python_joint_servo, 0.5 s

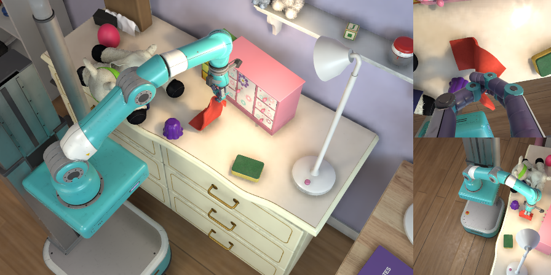R joints -69 49 44 -33 105 49, 242 475 973, 0 0 -100, 98 -22 0, 0, tips 0 3 116, 10 -8 116, -10 5 121. Torso joints 500. Camera 758 -256 2062, -34 44 -83, 80 60 -1
arm.servo_j([-1.206, 0.859, 0.765, -0.583, 1.836, 0.848])
arm.gripper.move(0.000)
arm.move_thumb(0.000, 0.003, 0.116)
arm.move_index(0.010, -0.008, 0.116)
arm.move_middle(-0.010, 0.005, 0.121)
torso.move(0.500)

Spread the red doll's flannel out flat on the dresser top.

arm.servo_j([-1.079, 0.875, 1.028, -0.313, 1.290, 0.729])
arm.gripper.move(0.001)
arm.move_thumb(0.000, 0.021, 0.102)
arm.move_index(0.010, -0.017, 0.110)
arm.move_middle(-0.010, -0.018, 0.107)
